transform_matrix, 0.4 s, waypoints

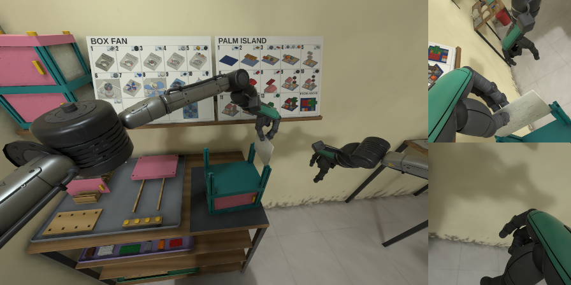R 439 -436 992, 3 6 -100, 92 -39 0, 44, tips 15 6 125, 15 87 125, 6 43 75, -10 40 66, -21 39 60. L 490 -227 1131, -1 -9 -100, -7 99 -9, 0, tips 14 -39 124, 23 -54 125, 6 -54 125, -10 -43 56, -22 -41 51. Base. Head -6 36. Camera 101 -9 1427, 79 -9 -61, -11 -99 0
right matrix: 0.387 0.921 0.029 0.439 0.919 -0.389 0.063 -0.436 0.069 0.002 -0.998 0.992; gripper: 0.044; thumb: 0.015 0.006 0.125; index: 0.015 0.087 0.125; middle: 0.006 0.043 0.075; ring: -0.010 0.040 0.066; little: -0.021 0.039 0.060
left matrix: -0.997 -0.073 -0.013 0.490 -0.071 0.994 -0.087 -0.227 0.019 -0.086 -0.996 1.131; gripper: 0.000; thumb: 0.014 -0.039 0.124; index: 0.023 -0.054 0.125; middle: 0.006 -0.054 0.125; ring: -0.010 -0.043 0.056; little: -0.022 -0.041 0.051
base: 0.000 0.000 0.000
head: -0.106 0.628

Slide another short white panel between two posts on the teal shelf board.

right matrix: 0.387 0.922 0.029 0.439 0.919 -0.388 0.063 -0.436 0.069 0.002 -0.998 0.992; ring: -0.010 0.041 0.066
left matrix: -0.997 -0.073 -0.012 0.490 -0.072 0.994 -0.079 -0.227 0.018 -0.078 -0.997 1.126; thumb: 0.015 -0.050 0.121; index: 0.022 -0.048 0.123; middle: 0.006 -0.048 0.122; ring: -0.011 -0.043 0.056; little: -0.021 -0.041 0.051
